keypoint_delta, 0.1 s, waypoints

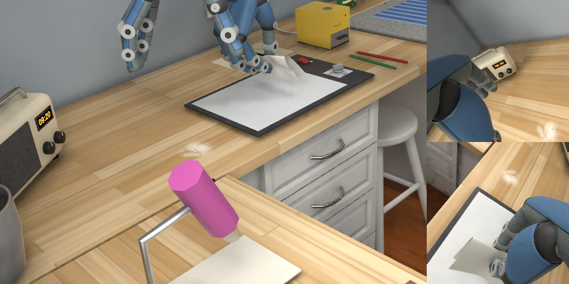R 72 507 1328, 33 90 28, -68 44 -58, 0, tips 28 66 195, 37 90 198, 8 91 198, -22 89 194. L -90 357 1033, 0 100 0, 100 0 -8, 154, tips 27 17 196, 37 -167 198, 7 -168 200, -22 -169 194. Camera 1368, -5 47 88, 99 11 0

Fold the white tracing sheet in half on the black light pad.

R491513490518484517514492514t500503499i500498500m500500500r500500500 L501500500501500500501499500i500500500m500500500
